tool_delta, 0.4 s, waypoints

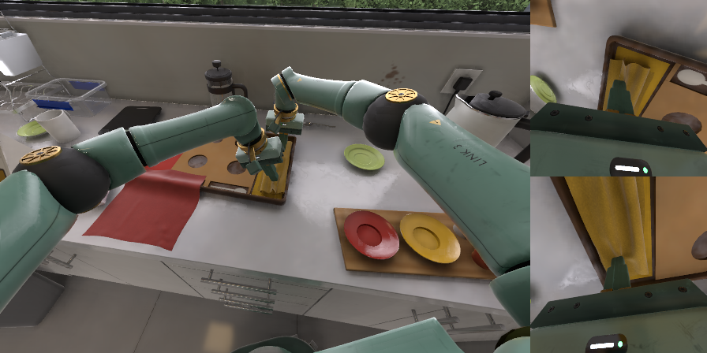R 62 429 528, 1 100 5, -98 0 21, 0. L 25 409 369, 39 92 2, -91 38 19, 0. Base. Head -12 48. Camera 455, 0 74 67, 100 0 0

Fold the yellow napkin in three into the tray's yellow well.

R500501506500500500501 L500500500500500500500 B500500500 E501500
